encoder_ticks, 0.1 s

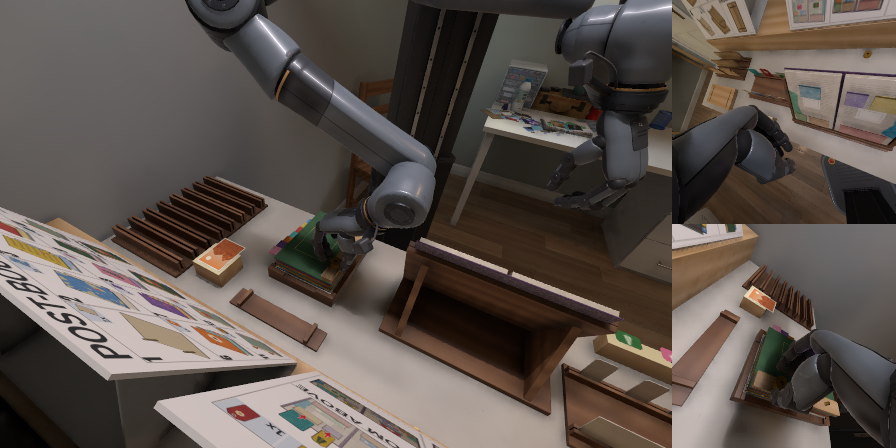R joints 20 52 -77 108 49 -96 -156, 269 -269 83, 0 1 -100, -72 -69 0, 28, tips 17 24 124, 26 69 124, 6 69 124, -13 41 66. L joints -1 26 -52 134 3 -113 76, 306 86 271, -44 -8 -90, -83 -34 44, 10, tips 17 -33 124, 25 -60 124, 6 -61 125, -14 -61 121. Torso joints 930. Base. Camera 677 -337 513, -76 12 -64, 9 99 8
2274,2645,1170,3280,2611,955,272,28,17,24,124,26,69,124,6,69,124,-13,41,66,2033,2349,1455,3574,2085,758,2911,10,17,-33,124,25,-60,124,6,-61,125,-14,-61,121,930,0,0,2048

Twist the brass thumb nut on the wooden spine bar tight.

2277,2643,1167,3281,2608,952,269,28,17,24,124,26,69,124,6,69,124,-13,41,66,2032,2350,1454,3575,2085,758,2911,11,16,-33,124,24,-60,124,6,-60,124,-13,-61,121,930,0,0,2048
